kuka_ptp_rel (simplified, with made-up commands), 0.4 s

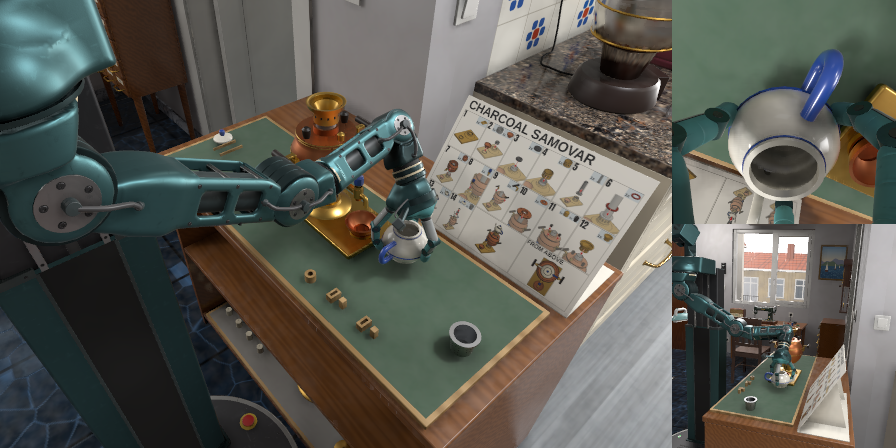R joints -96 53 44 -41 -100 -89, 94 552 76, 0 -1 -100, -100 3 0, 90, tips 0 -53 152, 46 27 152, -46 27 152. Torso joints 633. Base. Camera 563 -23 778, -57 47 -67, 63 77 0

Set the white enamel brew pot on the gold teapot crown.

PTP_REL {A1 1.64, A2 5.99, A3 -9.64, A4 4.32, A5 -5.09, A6 23.73}
GRIP(75.4)
